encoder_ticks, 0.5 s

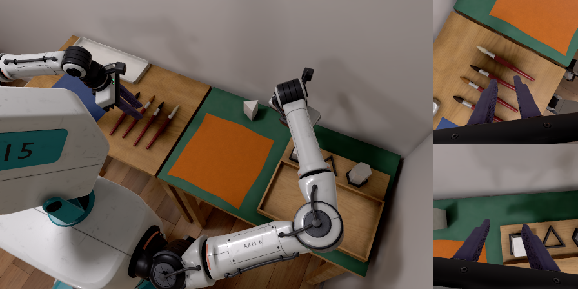R joints 122 55 -115 91 -87 79 -131, 563 -367 104, 31 -10 -94, -28 -96 1, 62. L joints 113 47 -91 116 107 -79 14, 419 112 126, 17 -26 -95, -84 -54 0, 32. Torso joints 198. Base. Camera 29 -412 959, 39 25 -88, 41 -91 -8
3433,2675,736,3083,1055,2945,562,62,3332,2579,1009,3372,3262,1146,2206,32,198,0,0,2048

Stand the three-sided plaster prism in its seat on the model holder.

3381,2481,774,2984,1133,2928,543,66,3332,2580,1009,3372,3261,1147,2206,32,198,0,0,2048
